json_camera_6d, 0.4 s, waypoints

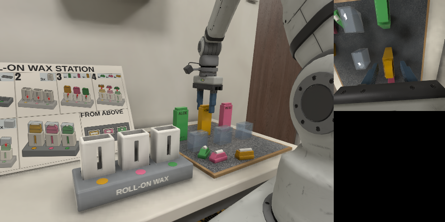R 147 -10 758, -2 98 21, -53 -19 83, 54. Camera 261, 3 -98 -21
{"arm": {"position": [0.147, -0.010, 0.758], "rotation": [-0.846, 0.091, -0.525, -0.532, -0.188, 0.826], "gripper": 0.054}}

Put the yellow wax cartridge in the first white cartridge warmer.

{"arm": {"position": [0.147, -0.011, 0.758], "rotation": [-0.846, 0.091, -0.525, -0.532, -0.188, 0.826], "gripper": 0.005}}
